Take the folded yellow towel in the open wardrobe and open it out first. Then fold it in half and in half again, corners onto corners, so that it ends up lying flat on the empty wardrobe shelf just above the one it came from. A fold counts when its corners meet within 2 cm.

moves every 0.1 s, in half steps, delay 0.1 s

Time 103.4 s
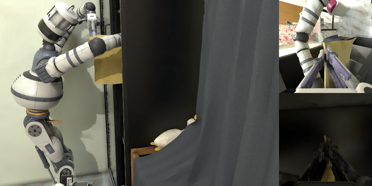C518 R534552693589497545545500411003e445557611 L434553671519567428483574565003e384535763

hold
hold
hold
hold
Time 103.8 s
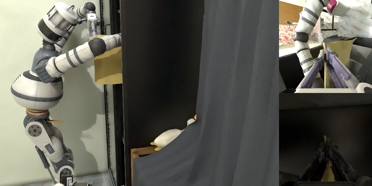C518 R534552693589497545545500411003e445557611 L434553671519567428483574565003e384535763

hold
hold
hold
hold
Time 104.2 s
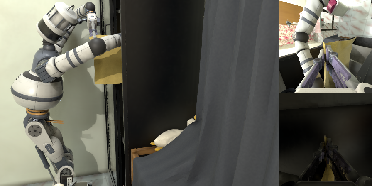C518 R534552693589497545545500411003e445557611 L434553671519567428483574565003e384535763

hold
hold
hold
hold
hold
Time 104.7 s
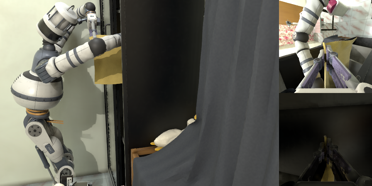C518 R534552693589497545545500411003e445557611 L434553671519567428483574565003e384535763

hold
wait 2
R509512478497506504500 L500516478496502500500
R513524455496512509500 L505530457490502498500
R516530443495516512500 L506540445487502497500
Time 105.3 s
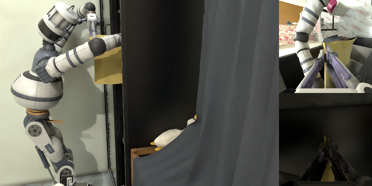C518 R534552692590499544544500410003e445557611 L434554670519566427483575564003e384535763

R517534445494516514500e496498482 L507540447487502497500
R516534447495518516500 L506540450487502496500
R516536447494520519500 L509540451487502496500
R516542447495520521500 L509544451485502496500
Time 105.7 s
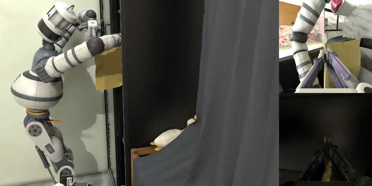C518 R537558682593508535535500406003e444556606 L437561659520560422485580558003e389536760

R517538449495520521500 L509544451485502496500
R517540449496520522500 L508544453485500496500
R515540450496520522500 L508546453485500496500
R515540450495520521500e504506504 L507548452487502497500
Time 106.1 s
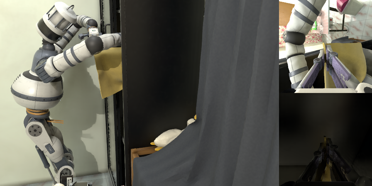C518 R540566672595523523523500403003e443554606 L439569650521551417487586550003e395538757

R515542450496520520500 L511548450489502496500
R516544447498520519500 L510552448492500497500
R516542447498518519500 L510552448492500497500
R513544458498518519500 L506552459494500496500
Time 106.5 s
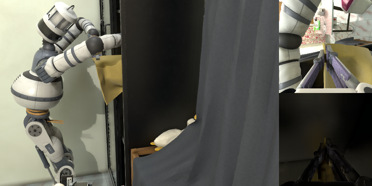C518 R542573662593536510511500401003e443555606 L441579640521545413489589543003e402541751

R508546471498516519500 L505552470494500496500
R504546487499512516500 L502552486
R502550495500508513500 L499554494
R502554499500504513500e512522510 L499554498502500499500
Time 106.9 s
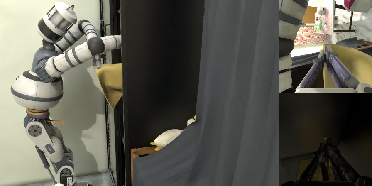C518 R544582656588547501501500400003e445557608 L443588633522541411490591540003e407545745

R503552501499504512500 L498548501503500501500
R502534499 L498532501
hold
R498502501
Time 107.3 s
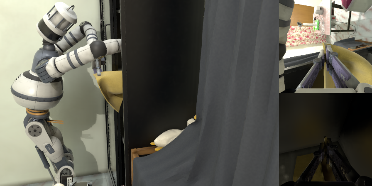C518 R545592656585553499499500400003e447560610 L443598633522542412490591541003e410547743

hold
hold
hold
hold
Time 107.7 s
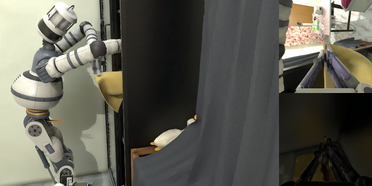C518 R545592656585553499499500400003e447560610 L443598633522542412490591541003e410547743

hold
hold
hold
hold
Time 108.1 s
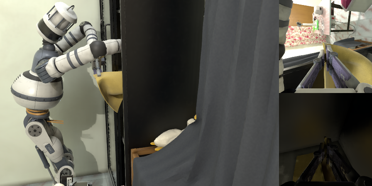C518 R545592656585553499499500400003e447560610 L443598633522542412490591541003e410547743

hold
hold
hold
L499498498513496500500
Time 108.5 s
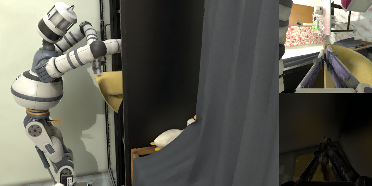C518 R545592656585553499499500400003e447560610 L443598633522542412490591541003e410547743

L499496498528492502500
L498494496537490502500
L498496496538490501500
L498496496538488501500
